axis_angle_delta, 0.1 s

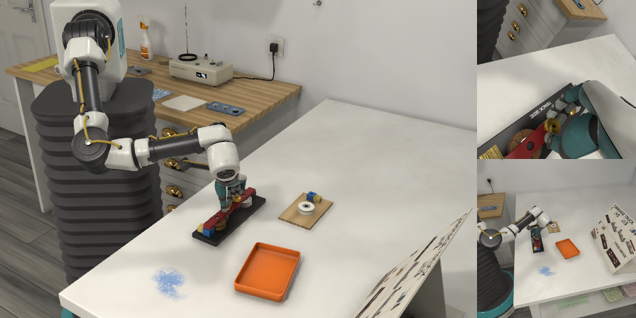R 380 -386 65, 0 1 -100, 18 98 1, 17, tips 14 30 124, 24 62 126, 6 63 125, -10 43 56, -22 42 51. Base. Camera 364 -1542 825, 4 88 -47, 100 -4 1

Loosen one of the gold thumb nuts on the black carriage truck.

position: 0.0 0.0 0.3; rotation: -0.01 0.02 1.00 10.3; gripper: 0.3; thumb: 0.2 2.0 -0.7; index: -0.2 -1.2 -0.4; middle: 0.0 -1.0 -0.4; ring: 0.0 -0.1 0.0; little: 0.0 0.0 0.0
base: 0.0 0.0 0.0
